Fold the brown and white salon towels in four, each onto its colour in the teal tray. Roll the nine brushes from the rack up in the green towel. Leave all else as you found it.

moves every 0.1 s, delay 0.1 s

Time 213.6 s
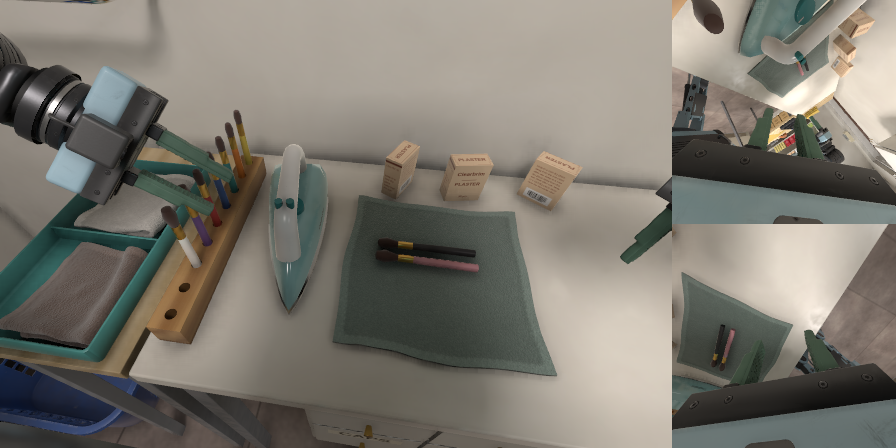C549 R582573294500600500548500412056e636530240 L468563316578562495553438558030e365535273 E509549

L469502507486487498500
L470503507486488497500
L472503506487488497500
L473504506487488498500
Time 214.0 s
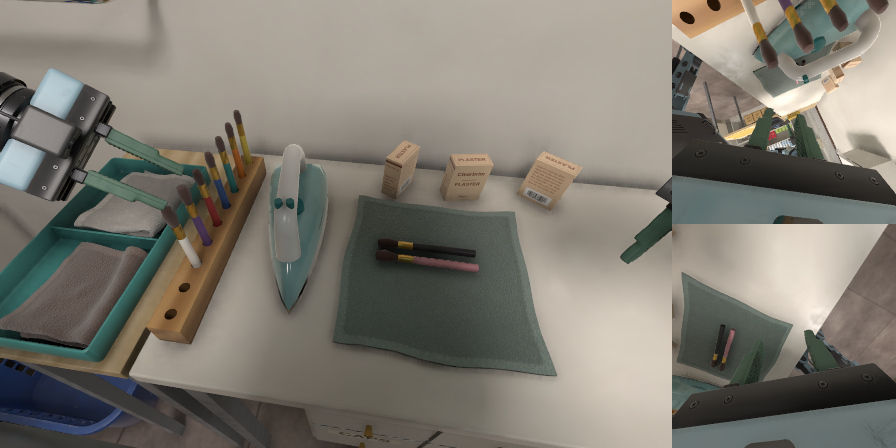C549 R582573294500600500548500412056e636530240 L455564319581558498537450578030e360539264 E509549

L474506505487489497500
L474508504487491496500
L474512503487492496500
L476515504487492496500
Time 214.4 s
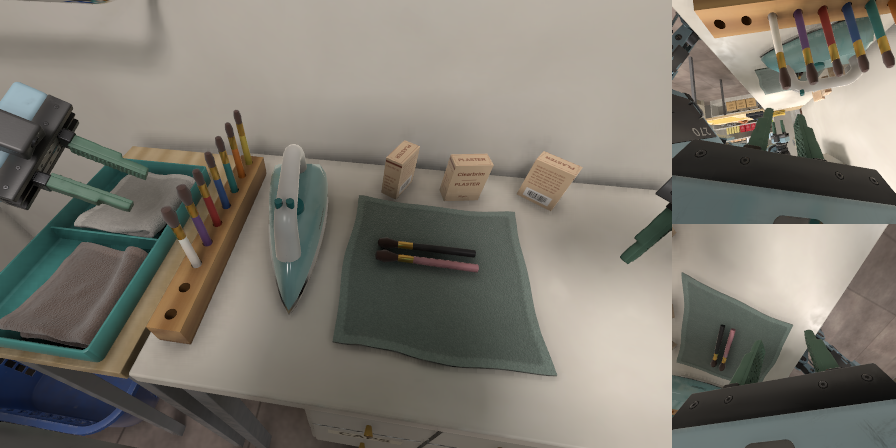C549 R582573294500600500548500412056e636530240 L443567321584554500522465591030e356542257 E509549

L482518503487492496500
L488520503487492497500
L495523502489493498500
L501527501492495498500
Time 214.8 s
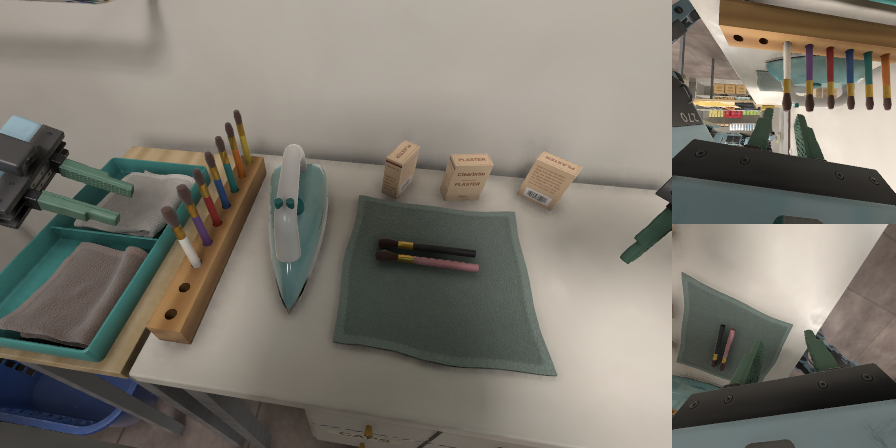C549 R582573294500600500548500412056e636530240 L436575323587549500509483598030e355544253 E509549

L505530501493496498500
L507531502492496499500
L508528502492496499500
L508522502493496499500
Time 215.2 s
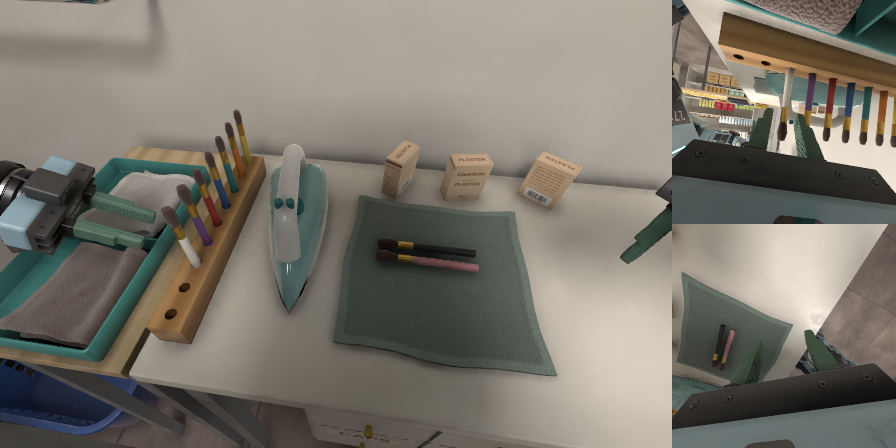C549 R582573294500600500548500412056e636530240 L438588323588547500503495600030e356546255 E509549

L508516502e502499509
L509510501499499500500e503497508
L509507501
L509508499
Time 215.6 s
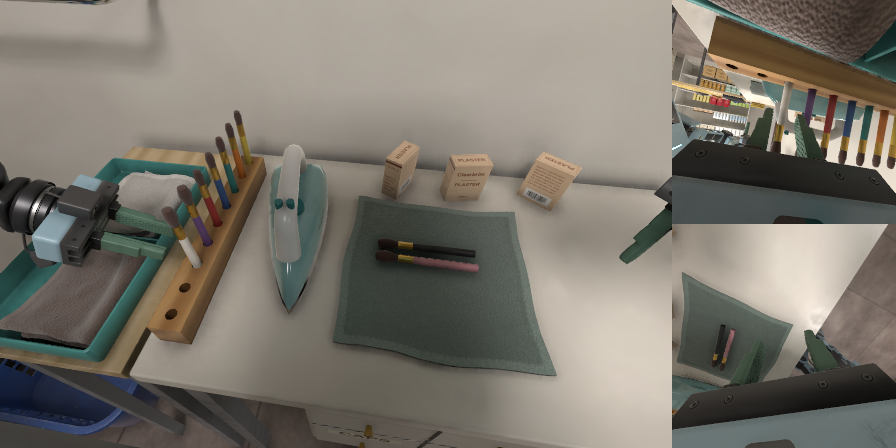C549 R582574294500600500548500412056e636530240 L442594324588547500500500600030e357546259 E509549

L510506499
L511504500
L512503499
L511502499
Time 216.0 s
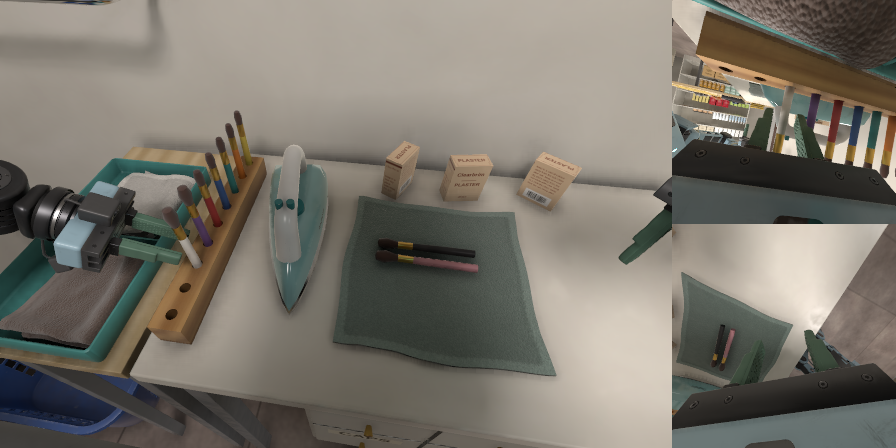C549 R582574294500600500548500413056e636530240 L447597324588547500500500600030e358547262 E509549

L507501500
hold
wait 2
L500500500500500500491
hold
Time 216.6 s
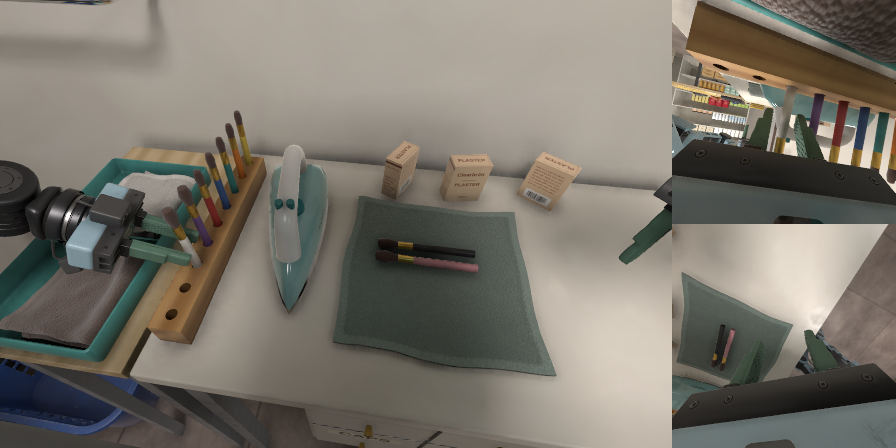C549 R582574294500600500548500412056e636530240 L449597324588547500500500600030e359547263 E509549

hold
hold
L500500499500500500491
hold
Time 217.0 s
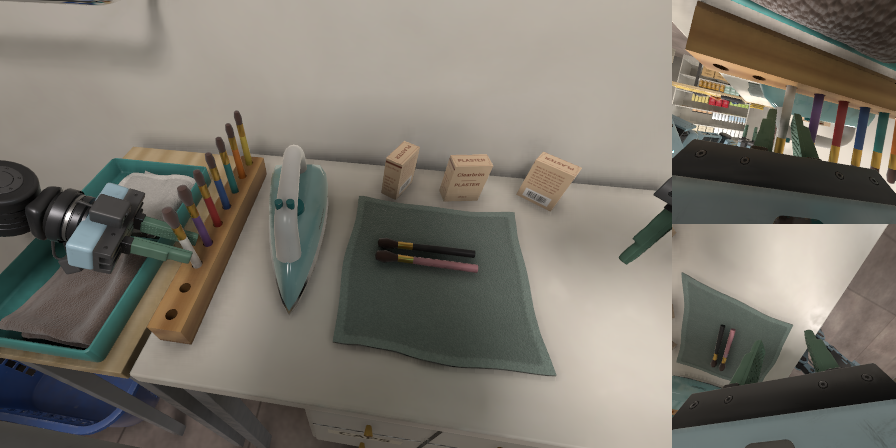C549 R582574294500600500548500412056e636530240 L449597324588547500500500600021e359547263 E509549

hold
hold
L500500500500500500494
hold
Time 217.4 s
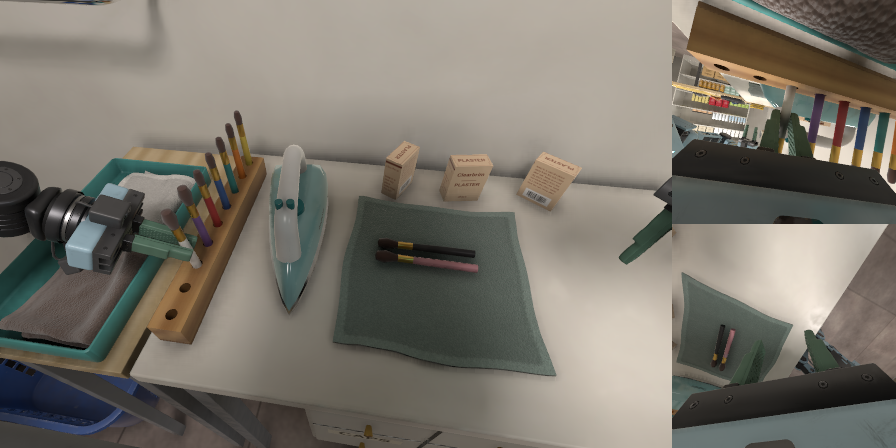C549 R582574294500600500548500412056e636530240 L449597324588547500500500600012e359547263 E509549

hold
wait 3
L500495501
L500490501
L500487500
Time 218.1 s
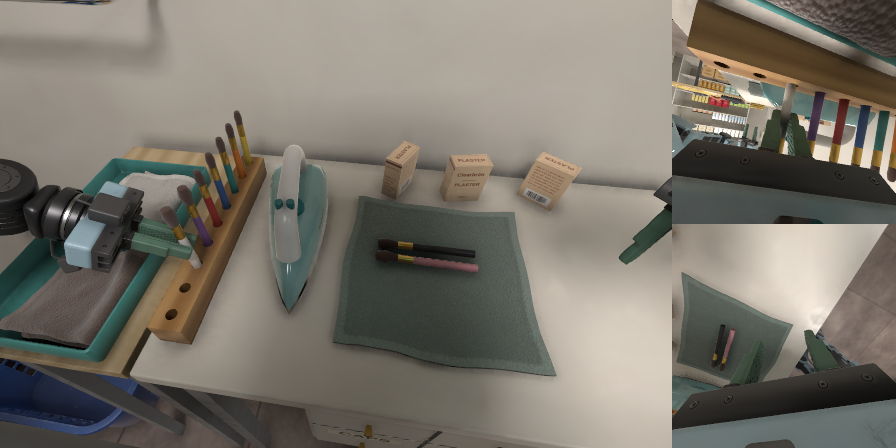C549 R582574294500600500548500412056e636530240 L449596324588547500500500600011e359547263 E509549

L500486500
L500484500
L500483500
L500481500
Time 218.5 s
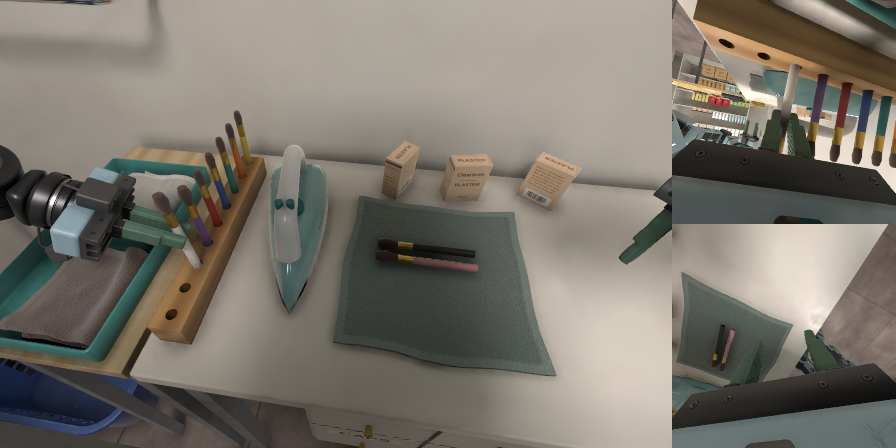C549 R582574294500600500548500412056e636530240 L449589324588547500500500600011e358546262 E509549

L501479500501501500500
L504475498505503501500
L508471497509505503500
L513468494511506504500
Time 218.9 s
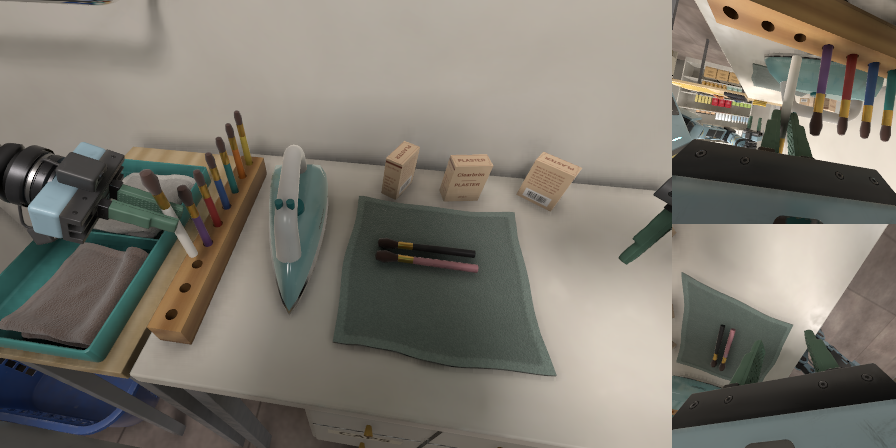C549 R582574294500600500548500412056e636530240 L450579323588548500502495600011e358544261 E509549

Re499500500 L517467492511507503500e502489505
L519472492511507503500
L520479493511507503500
L519487494512509503500
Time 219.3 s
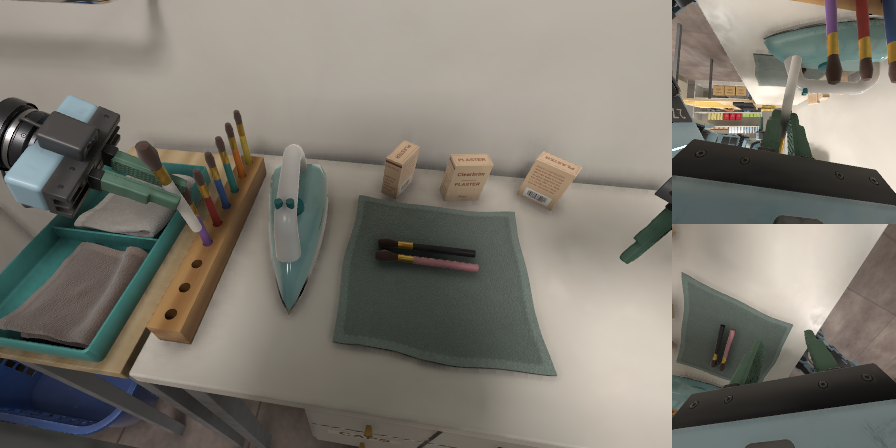C549 R582573294500600500548500412056e636530240 L458566320585553500513478597011e359540262 E509549

L517493494513511502500
L517497495514512502500
L517498495514512502500
L518498494513512503500
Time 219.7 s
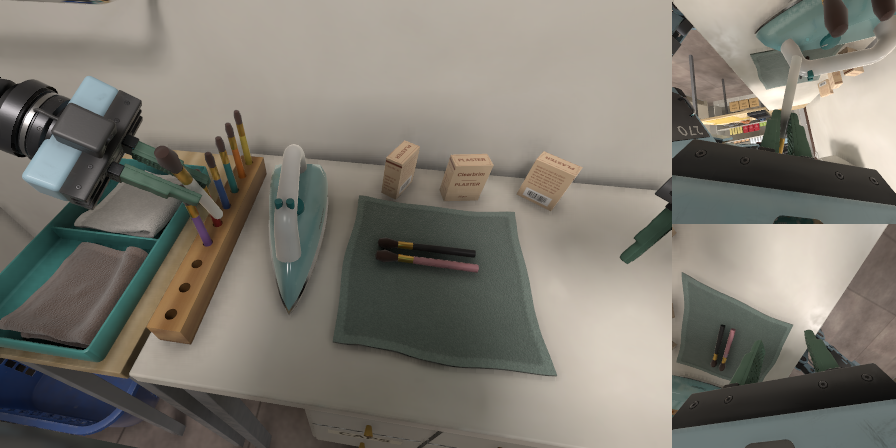C549 R582573294500600500548500412056e636530240 L465564318583556497529460587011e361537267 E509549

L518498494513512503500
L518498495514512502500
L517498496514511502500e510491513
L517499496513511502500e510490513
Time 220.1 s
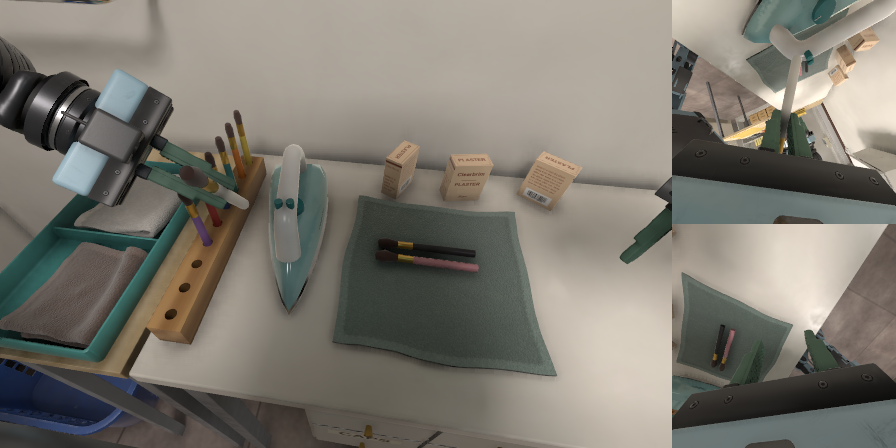C549 R582574294500600500548500412056e636530240 L473563315580560494546446570011e365535274 E509549

L517499495513512502500
L518499495513512502500
L518500496514512503500
L518499495514512503500
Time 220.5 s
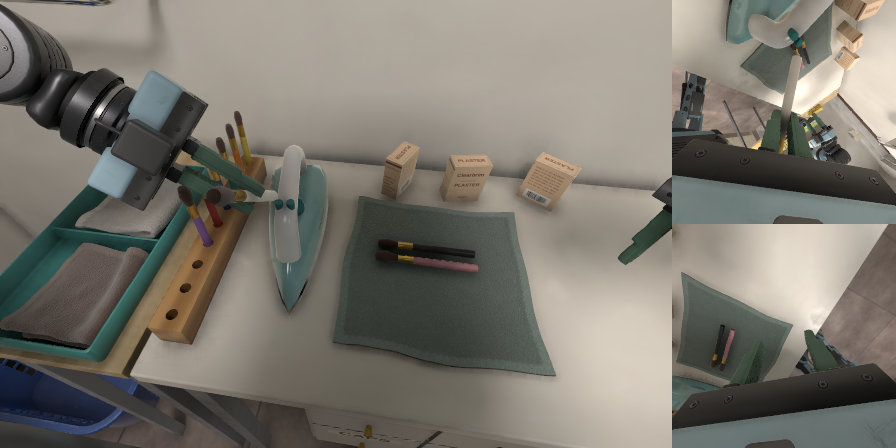C549 R582574294500600500548500412056e636530240 L481563313577564493558435549011e370532280 E509549

L518499495513511502500
L518499496513511502500
L518500497514512502500e516490513
L518500497514512502500
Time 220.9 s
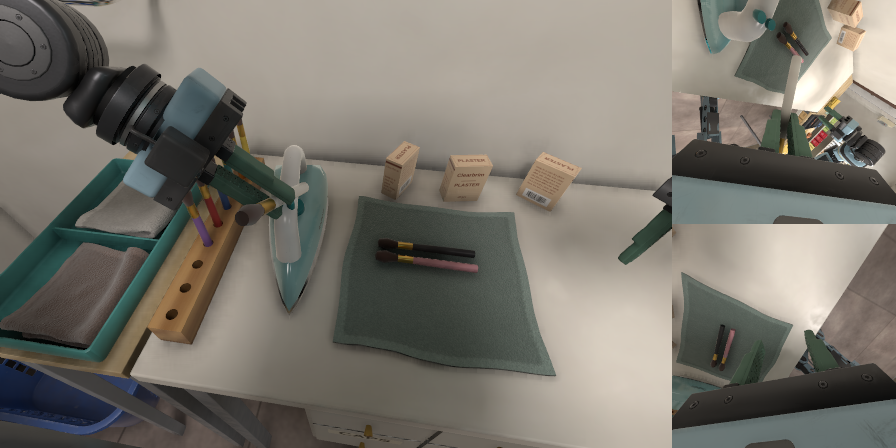C549 R582574294500600500548500413056e636530240 L489562311573568493567430524011e376529286 E509549

L518500497513512502500
L519500498512513502500
L519502499511514502500
L518504499511514502500
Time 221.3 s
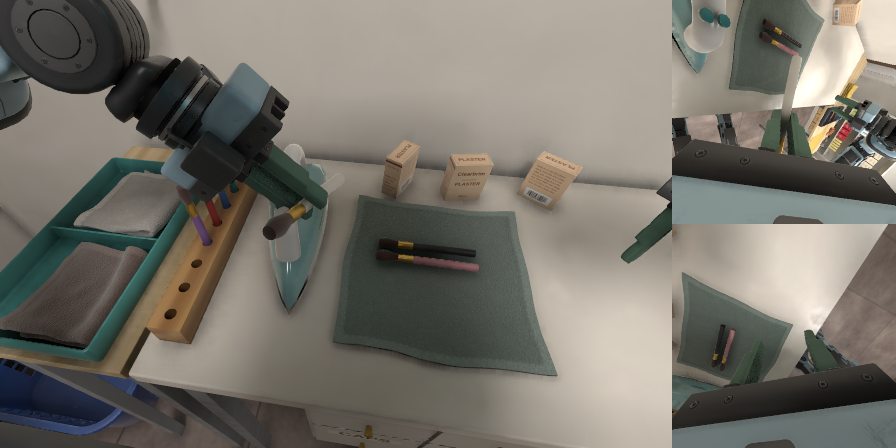C549 R582573294500600500548500412056e636530240 L497562310570571492571430496011e383525291 E509549

L518504501511514502500
L519505502511514502500
L520507504511514502500
L520507505511515502500e524497513
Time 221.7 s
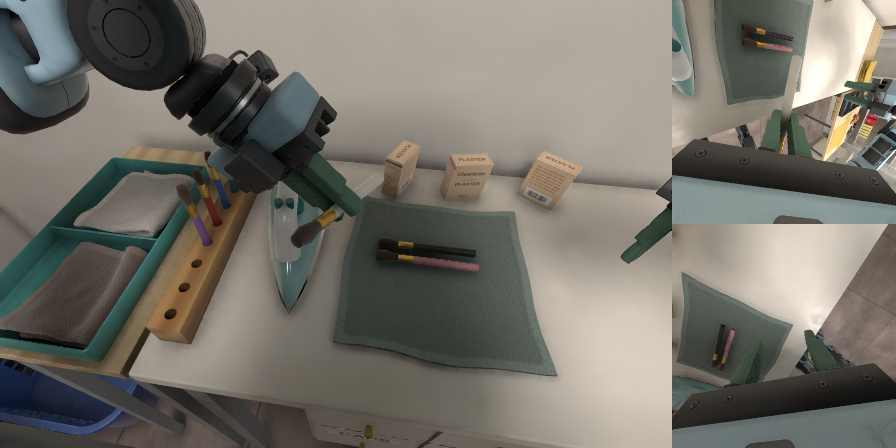C549 R582573294500600500548500412056e636530240 L505564310566575490570435470011e392525298 E509549

L520507506510515502500
L520508508510514501500
L520510509511514501500
L520511511511515502500
